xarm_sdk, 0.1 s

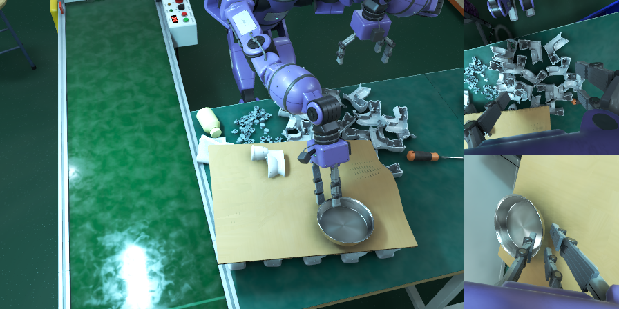R 968 -108 140, 55 4 -84, -83 -9 -55, 25. L 558 126 251, 0 0 -100, 0 100 0, 128. Camera 1582 -552 1185, -61 16 -78, 23 97 1
right.set_servo_cartesian([968.1, -108.3, 139.6, -146.7, -0.9, -84.3])
right.set_gripper_position(166)
left.set_servo_cartesian([558.3, 125.7, 251.3, 179.8, -0.1, 179.9])
left.set_gripper_position(850)

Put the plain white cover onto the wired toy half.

right.set_servo_cartesian([960.4, -109.8, 151.6, -146.7, -0.9, -84.3])
left.set_servo_cartesian([558.3, 125.4, 251.4, 179.8, -0.1, 179.9])
